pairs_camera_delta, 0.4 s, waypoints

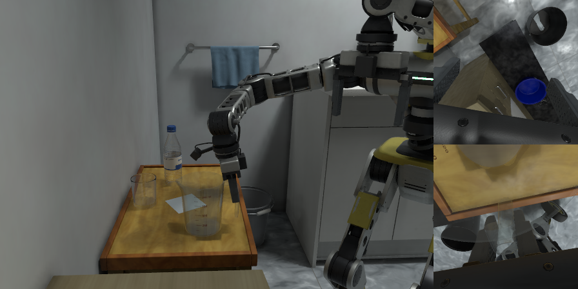R 50 139 972, 18 93 31, -5 -30 95, 22. L 294 -60 700, 0 95 31, 74 21 -64, 110. Camera 539, 0 -95 -31

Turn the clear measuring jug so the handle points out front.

R: position x=-1 y=+3 z=+2 rotation rx=+0.0 ry=-0.1 rz=+0.2 grip=-22 | L: position x=+0 y=+0 z=+0
